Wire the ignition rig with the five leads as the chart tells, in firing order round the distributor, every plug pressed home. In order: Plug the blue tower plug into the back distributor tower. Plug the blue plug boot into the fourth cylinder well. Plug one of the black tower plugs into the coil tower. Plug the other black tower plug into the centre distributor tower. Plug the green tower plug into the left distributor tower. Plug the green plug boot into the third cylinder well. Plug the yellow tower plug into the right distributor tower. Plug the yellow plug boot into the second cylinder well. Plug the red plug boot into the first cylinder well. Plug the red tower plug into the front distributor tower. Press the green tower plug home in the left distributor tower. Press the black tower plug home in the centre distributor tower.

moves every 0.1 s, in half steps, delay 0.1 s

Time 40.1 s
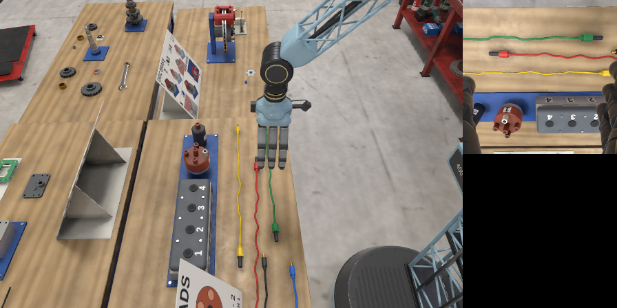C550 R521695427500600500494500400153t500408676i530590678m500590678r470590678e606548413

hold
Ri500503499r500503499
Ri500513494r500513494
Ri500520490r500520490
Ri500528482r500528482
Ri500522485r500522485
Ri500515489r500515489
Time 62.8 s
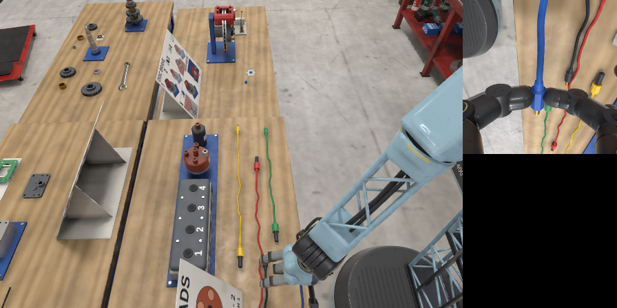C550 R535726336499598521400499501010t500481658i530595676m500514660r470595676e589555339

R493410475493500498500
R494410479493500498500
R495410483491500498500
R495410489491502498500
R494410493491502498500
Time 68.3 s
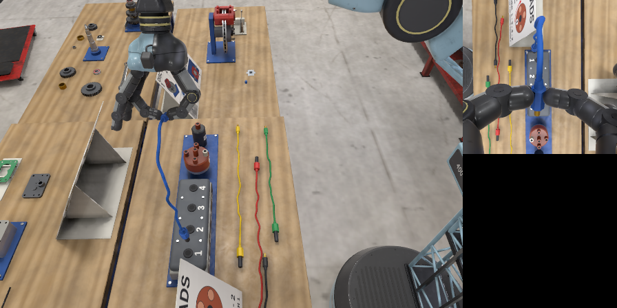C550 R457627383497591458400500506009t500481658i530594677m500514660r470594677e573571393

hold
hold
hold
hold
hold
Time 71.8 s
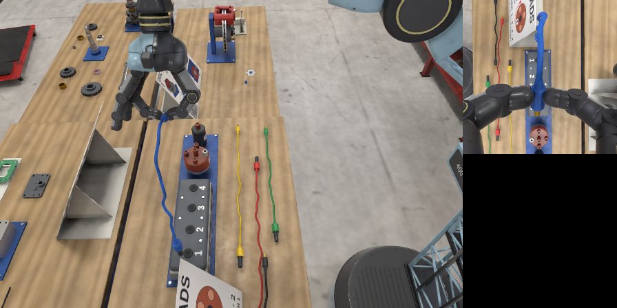C550 R457627383498591458400500506009t500481658i530594677m500514660r470594677e573571393

hold
Rm500475483
hold
hold
hold
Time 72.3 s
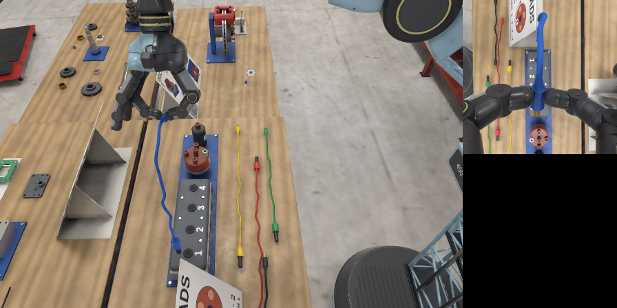C550 R457627383498591458400500506009t500481658i530594677m500513660r470594677e573571393

hold
hold
hold
hold
hold
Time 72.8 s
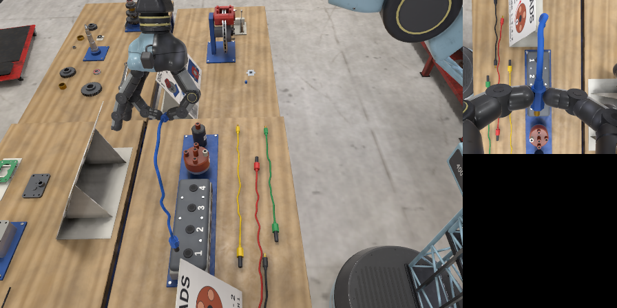C550 R457627383498591458400500506009t500481658i530594677m500513660r470594677e573571393

hold
hold
hold
hold
hold
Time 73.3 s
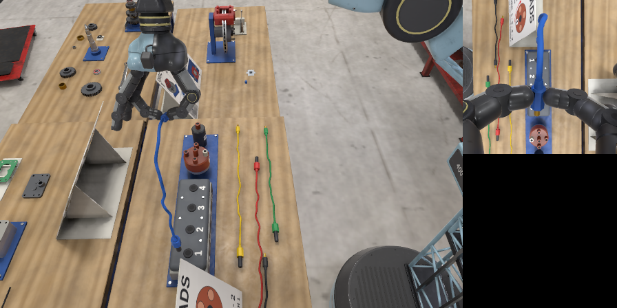C550 R457627383498591458400500506009t500481658i530594677m500513660r470594677e573571393

hold
R501502504499502504500
R500506508498504509500
R505508515498506515500
R504510520499508519500
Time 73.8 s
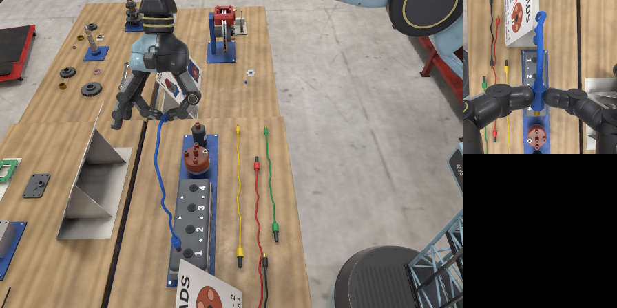C550 R457628385491590458400494508009t500481658i530594677m500513660r470594677e577566394

R503514524499510525500
R503518524500512527500
R506522527498516530500
R505522525498516530500
R504522526498518530500
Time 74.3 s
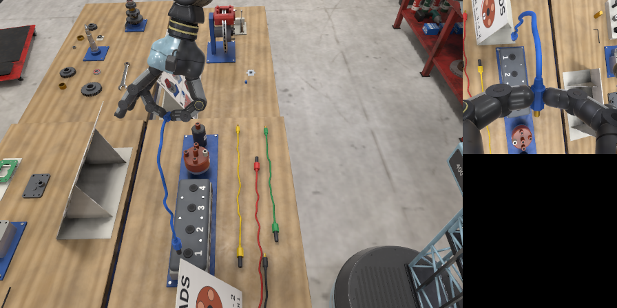C550 R457632390469586459405474518009t500481658i530594677m500513660r470594677e589555396

R501524525498518528500
R502526522498520528500
R504526520497520526500
R505526517497520526500
R505528515497520526500
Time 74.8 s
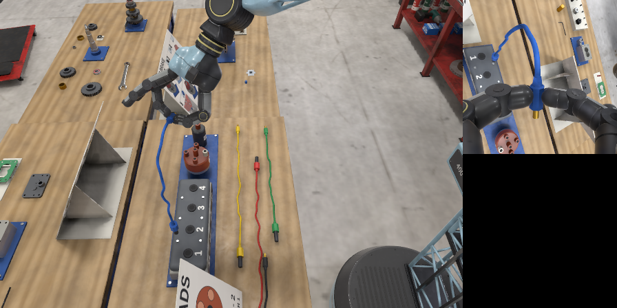C550 R457639396444574464418454533009t500480659i530594677m500512660r470594677e601546400

R505530515495520526500
R503528516495520525500
R502522514496516520500e523508558
R503516510496512516500
R501514504498510513500e515520564
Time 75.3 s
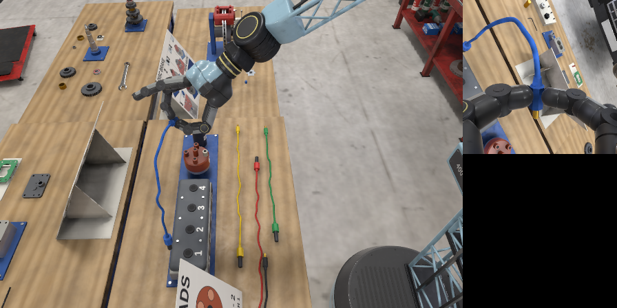C550 R457645400425560473435440547009t500480659i530594677m500512660r470594677e609545411

R500514506497508511500
R503522503498506507500
R505532496
R503524495497504505500e515586635
R500498506497506511500
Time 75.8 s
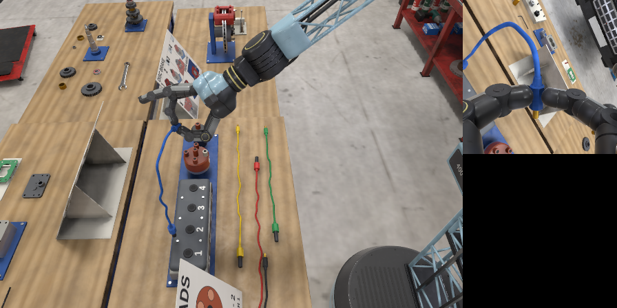C550 R457651400420555477442437551009t500480659i530594677m500512660r470594677e612553430

R499484517498508513500t500515491m500478484
R500492513497506511500
R499504496498504509500
R498508499498506509500
R500510508498508513500
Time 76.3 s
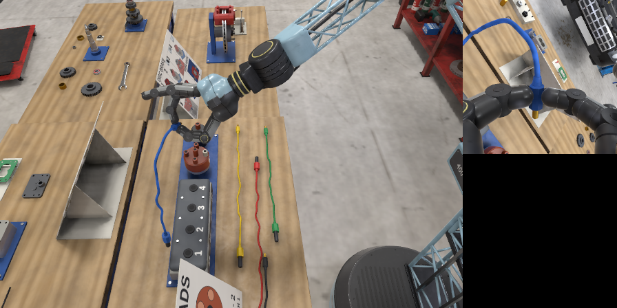C550 R457650401414548481450433555008t500480659i530594677m500512660r470594677e616574457

R502514508496510516500
R501520504497512518500e498616563
R499520502497512520500
R500520500497512520500
R501518502498510515500
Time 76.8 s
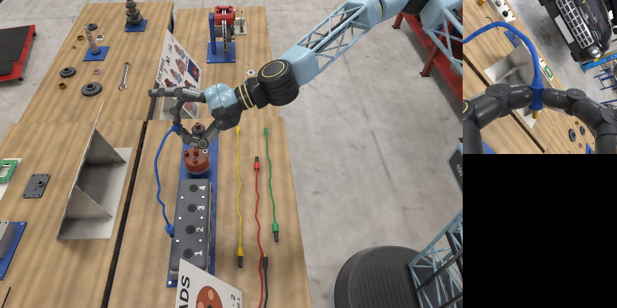C550 R457654403407535489465428560008t500480659i530594677m500512660r470594677e615600472

R501516502500508513500
hold
R501504498499502504500
hold
hold
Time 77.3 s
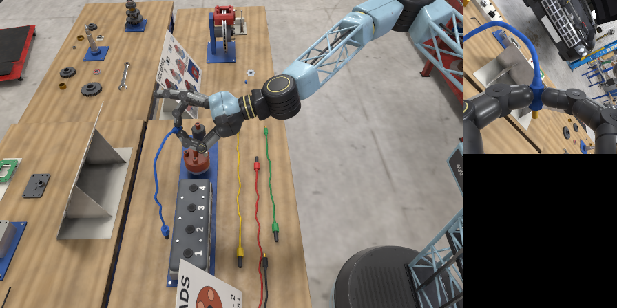C550 R457656404404528493474426562008t500480659i530594677m500512659r470594677e614615477

hold
Rt500515490m500479485
hold
hold
hold
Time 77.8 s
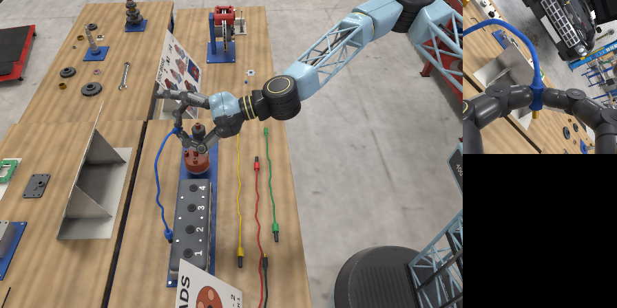C550 R457656404404528493474426562008t500480659i530594677m500512660r470594677e614616478

hold
hold
hold
hold
hold
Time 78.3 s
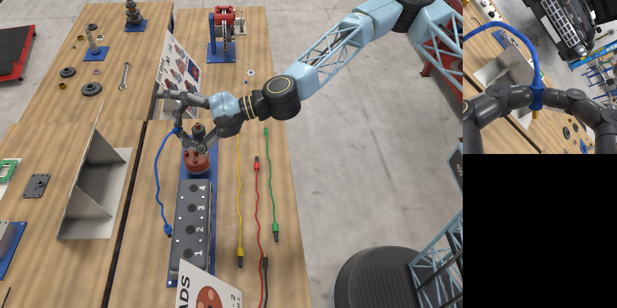C550 R457656404404528493474426562008t500480659i530594677m500512660r470594677e614616478

hold
hold
hold
hold
Rt500516490m500479486
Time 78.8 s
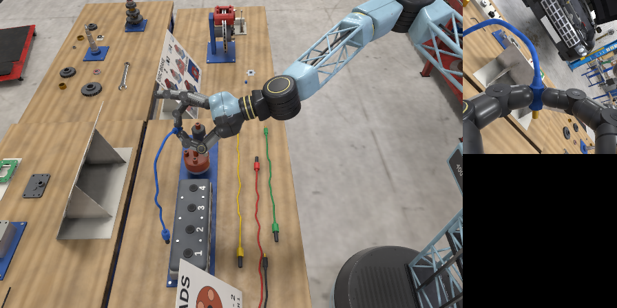C550 R457656404404528493474426562008t500480659i530594677m500512660r470594677e614616478

hold
hold
hold
hold
hold
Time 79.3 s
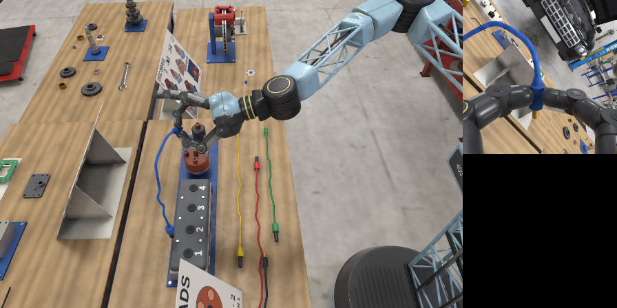C550 R457656404404528493474426562008t500480659i530594677m500512660r470594677e614616478

hold
hold
hold
hold
hold
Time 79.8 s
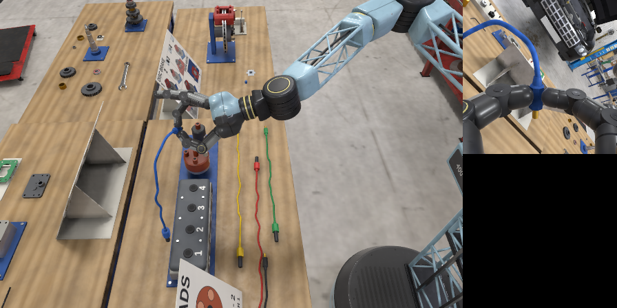C550 R457656404404528493474426562008t500480659i530594677m500512660r470594677e614616478

hold
hold
hold
hold
hold
Re499486496
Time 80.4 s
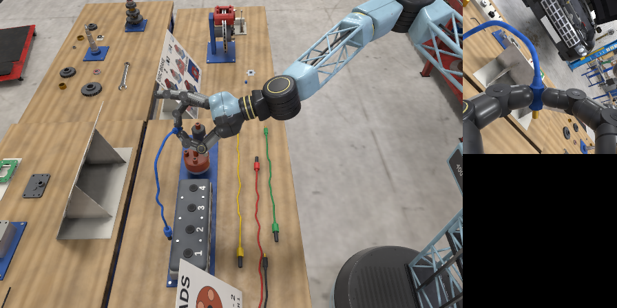C550 R457656404404528493474426562008t500480659i530594677m500512660r470594677e614616478

Rt500516489m500479487e499464488
Re499448482
Re498444480
Re498444478
Re497446476
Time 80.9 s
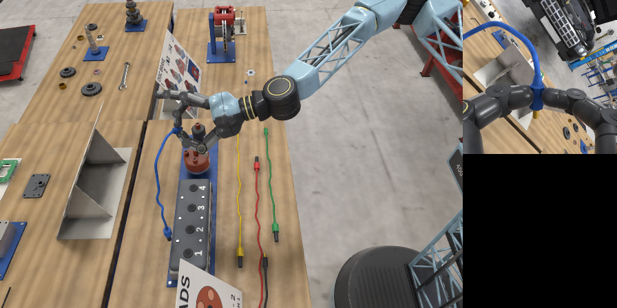C550 R457656404404528493474426562008t500481659i530594677m500512660r470594677e614607475

Re496446474
Re496446472
Re496450472
R500500500499500498500e496452472
Re495452470
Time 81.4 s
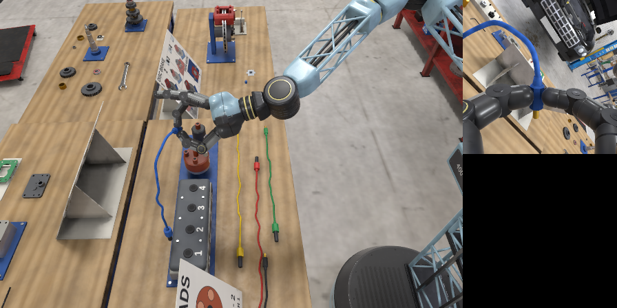C550 R457656404404528493474426562008t500481659i530594677m500512660r470594677e613594468

Re495454468
Re495456468
Re495458468
Re494458466
Re494460466
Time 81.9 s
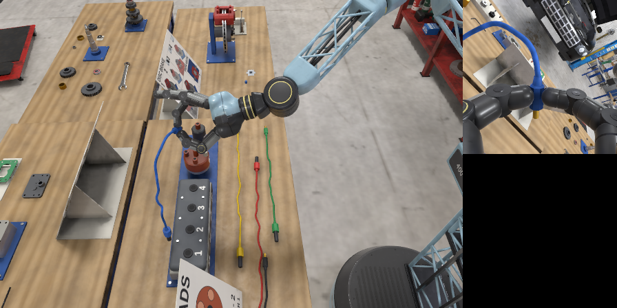C550 R457656404404528493474426562008t500481659i530594677m500512660r470594677e611581459

Re494460466
Re492462465
Re492464465
Re493466462
Re493466462
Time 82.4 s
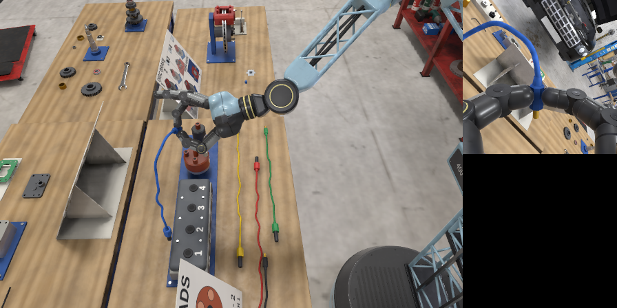C550 R457656404404528493474426562008t500481659i530594677m500512660r470594677e610573452

Re493468462
Re491468461
Re491470461
Re491470461
Re492472459
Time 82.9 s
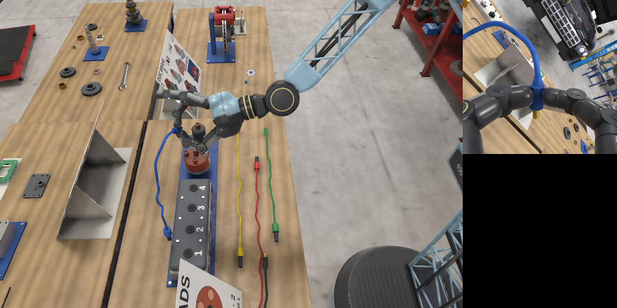C550 R457656404404528493474426562008t500481659i530594677m500512660r470594677e608565443

Re492474459
Re492476459
Re490476459
Re490476459
Re492482465
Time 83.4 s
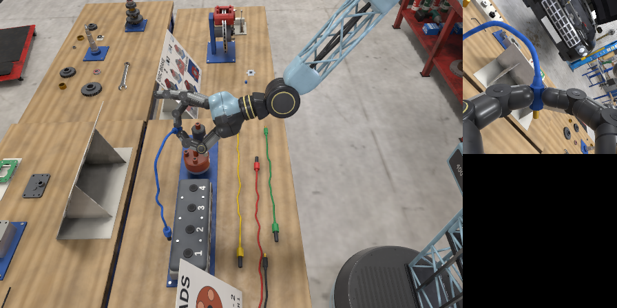C550 R457656404404528493474426562008t500481659i530594677m500512660r470594677e606559433

R502500499501500502500e494490479
R502500501499498504500e496500495
R502500501500496506500
R501502502498494507500
R501500502498494509500
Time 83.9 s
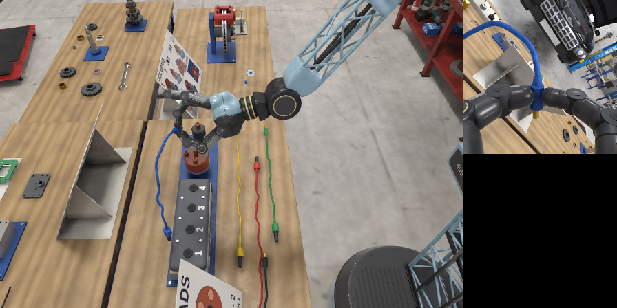C550 R457656404404526492475426562008t500481659i530594677m500512660r470594677e605557429

R501500502499494511500
R500502500497492511500
R498502501497490511500
R497502505497492511500
R499500502497492511500
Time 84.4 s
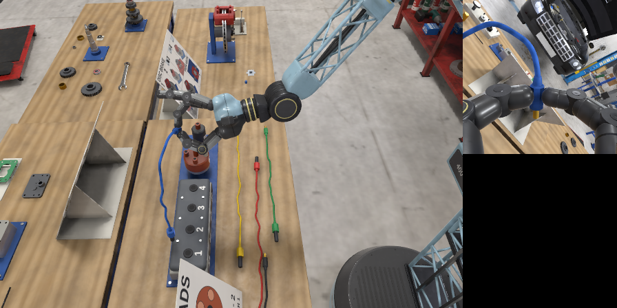C550 R457656404403518485477424561008t500481659i530594677m500512660r470594677e604563437

R500500500497492511500
R501502504497492511500
R499502504497492511500
R499502502498492513500
R499502502498492513500
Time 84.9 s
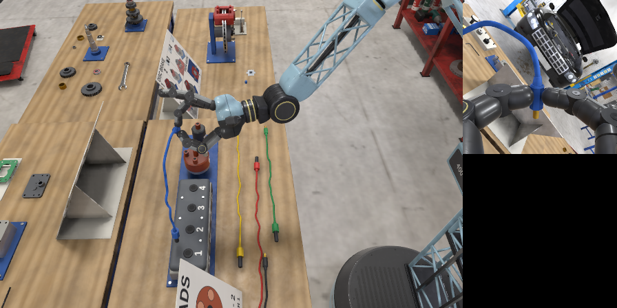C550 R457656405403508479480423561008t500481659i530594677m500512660r470594677e604571445

R500506506495494512500
R499512511495498510500
R499516511496500507500
R501520510497500503500
R501520510494502502500
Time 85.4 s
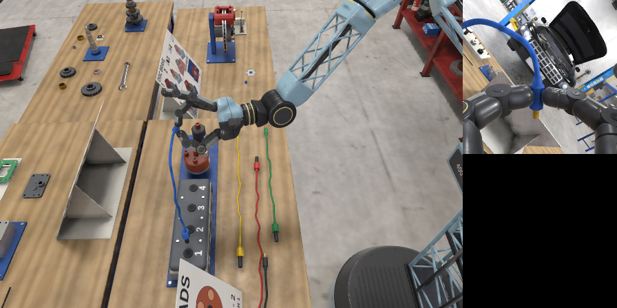C550 R457658406403499475485424563008t500481659i530594677m500512660r470594677e603580452

R501522510494502502500
R498522509496502501500
R499520511496502501500
R497522518494502502500
R496530535492502502500
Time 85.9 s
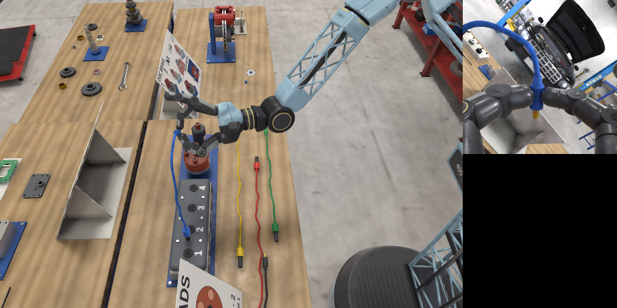C550 R456664409403497477487426566008t500481659i530594677m500512660r470594677e601585455

R493536548490502501500
R497540553488502501500
R497538553486502502500
R496542551486502502500
R496542551486502502500
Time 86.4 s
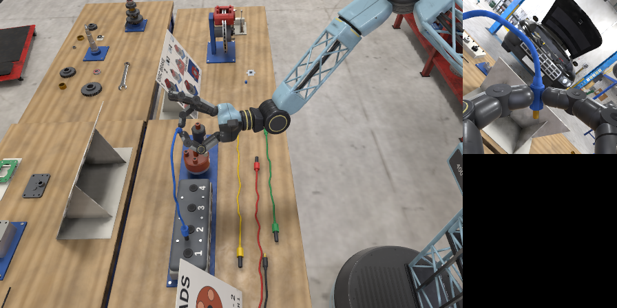C550 R455674422402493479489433573008t500481659i530594677m500512660r470594677e601600464

R498544549486500502500
R495542547485500500500
R491542548485500500500
R491544547485500498500
R493548546483500499500e507558523
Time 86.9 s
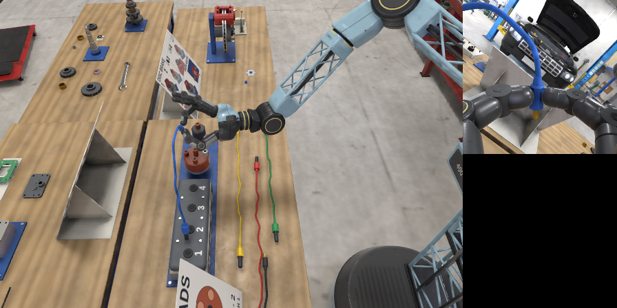C550 R454683433402490480490442581008t500481659i530594677m500512660r470594677e602611469

R495546545483502499500
R494546543481502499500
R494548542481500499500
R492552538480500497500
R494554537479500498500
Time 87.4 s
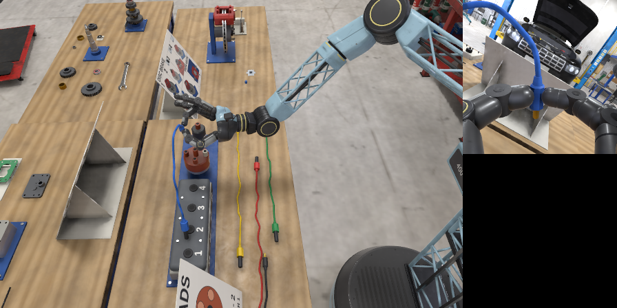C550 R451697445402488482489457590008t500481659i530594677m500512660r470594677e603628474

R493556533477500499500
R493558531475502499500
R491556528475502499500
R493556525472500498500
R492558523474500497500
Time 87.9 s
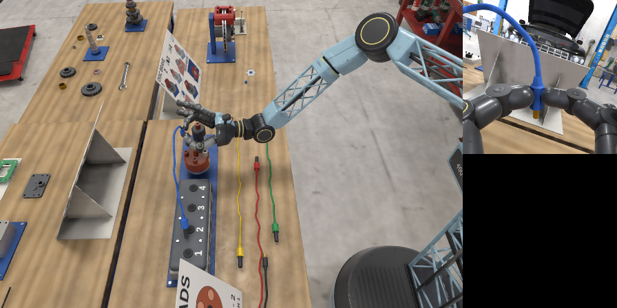C550 R449710453402486485489475596008t500481659i530594677m500512660r470594677e602641475

R493556519476500497500e499560498
R495550512479502498500
R497540509483502499500
R497532505487500500500
R499520504493500498500
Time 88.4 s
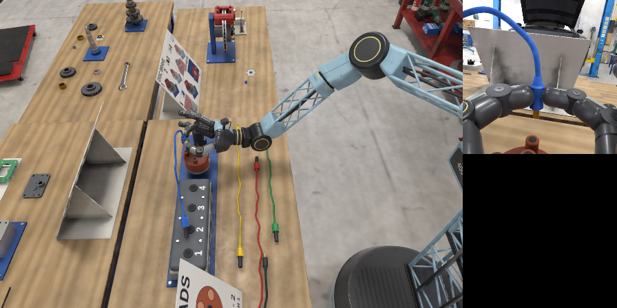C550 R448724458402485488488495599008t500481659i530594677m500512660r470594677e601655474

R501508502
hold
hold
hold
hold
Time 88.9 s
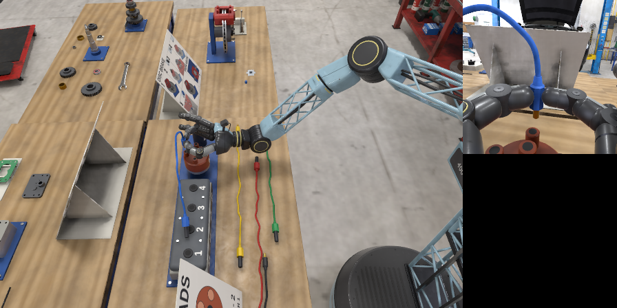C550 R448726458402486488488499599008t500481659i530594677m500512660r470594677e600657473

R502502499
R501506498
R501510498498500501500
R501510496
R501514496
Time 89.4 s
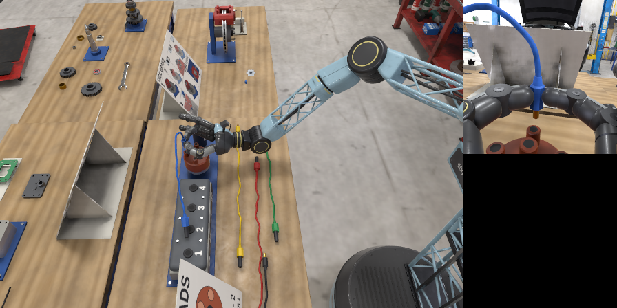C550 R448727458402486488488499599008t500481659i530594677m500512660r470594677e600658473

R501516496
R499518498
R500514500
R500512500
R502510499
